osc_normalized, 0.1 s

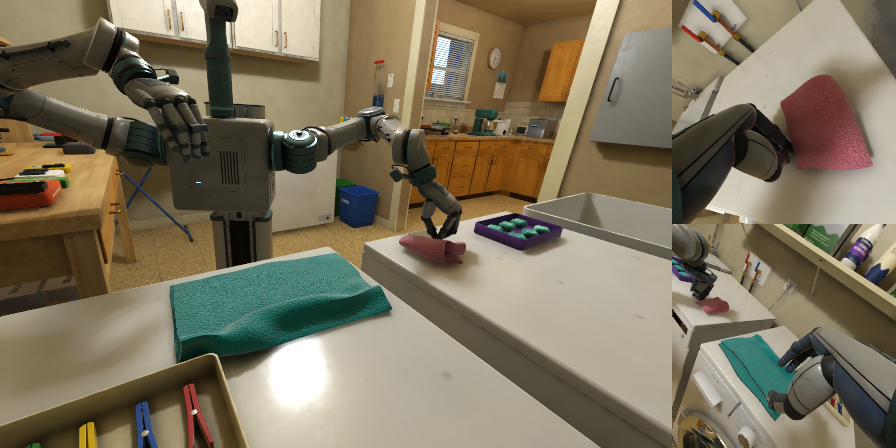R 389 41 203, 8 28 -96, 61 75 27, 36, tips 15 22 122, 21 73 123, 4 73 123, -13 74 120, -28 75 108. L 300 538 15, -8 -1 -100, -57 -82 6, 0, tips 14 -50 117, 22 -54 121, 4 -52 121, -12 -53 120, -27 -55 107. Camera 936 249 284, -93 8 -35, 6 100 5

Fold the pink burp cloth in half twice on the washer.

[0.000, 0.000, 0.000, 0.000, 0.000, 0.000, 0.22, 0.000, 0.000, 0.000, 0.000, 0.000, 0.000, 0.000, 0.000, 0.000, 0.000, 0.000, 0.000, 0.000, 0.000, 0.000, 0.000, 0.000, 0.000, 0.000, 0.000, 0.000, 1.00, -0.026, 0.204, 0.119, 0.008, -0.124, 0.043, -0.005, -0.069, 0.032, 0.000, -0.037, 0.000, 0.000, -0.031, 0.006]
